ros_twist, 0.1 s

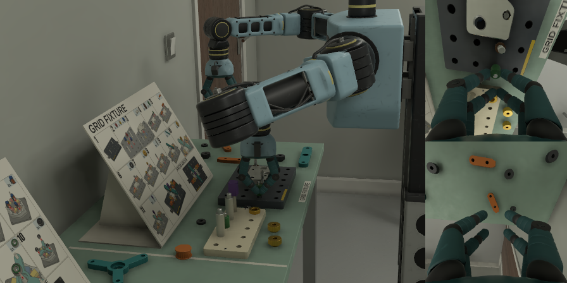R 469 -310 150, 0 0 -100, 100 10 0, 27, tips 19 -21 131, 19 22 131, -19 21 131, -19 -21 131. L 275 117 53, 0 0 -100, -99 -15 0, 13, tips 19 13 131, 19 -16 131, -19 -6 127, -19 7 128. Base. Camera 17 1439 596, 25 -92 -30, -97 -25 -5

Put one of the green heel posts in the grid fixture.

right_twist: {linear: {x: 0.000, y: 0.000, z: 0.000}, angular: {x: 0.00, y: 0.00, z: 0.00}}
right_gripper: {position: 0.027}
right_thumb: {thumb_x: 0.000, thumb_y: 0.000, thumb_z: 0.000}
right_index: {index_x: 0.000, index_y: 0.000, index_z: 0.000}
right_middle: {middle_x: 0.000, middle_y: 0.000, middle_z: 0.000}
right_ring: {ring_x: 0.000, ring_y: 0.000, ring_z: 0.000}
left_twist: {linear: {x: 0.000, y: 0.000, z: -0.017}, angular: {x: 0.00, y: 0.00, z: 0.00}}
left_gripper: {position: 0.000}
left_thumb: {thumb_x: 0.000, thumb_y: 0.000, thumb_z: 0.000}
left_index: {index_x: 0.000, index_y: 0.000, index_z: 0.000}
left_middle: {middle_x: 0.000, middle_y: 0.000, middle_z: 0.000}
left_ring: {ring_x: 0.000, ring_y: 0.000, ring_z: 0.000}
cmd_vel: {linear: {x: 0.000, y: 0.000}, angular: {z: 0.00}}
